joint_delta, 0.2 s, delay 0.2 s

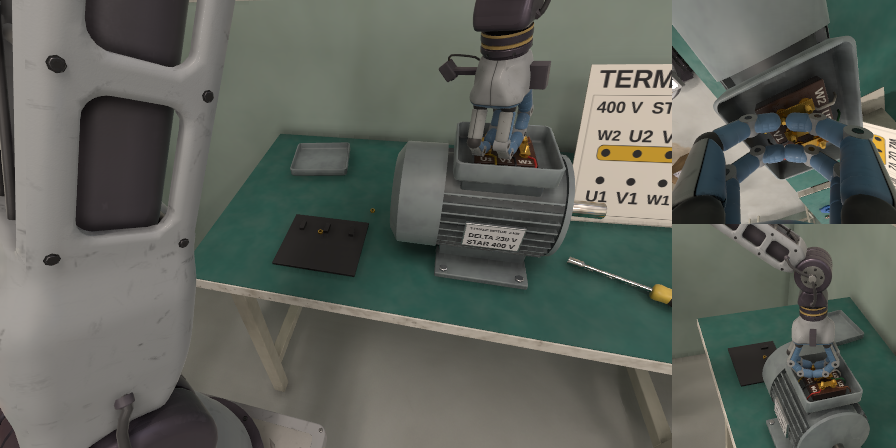R joints 30 23 96 -9 54 -2, 799 -317 227, 4 -17 -98, 92 -38 10, 5, tips 19 -11 130, 18 10 131, -18 6 129, -18 -6 129. Torso joints 305. Base. Camera 275 -214 535, 70 23 -68, 25 -96 -7

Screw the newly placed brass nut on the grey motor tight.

R498501499494507573495t500503498i500493497m500496498r500503498 B500500500
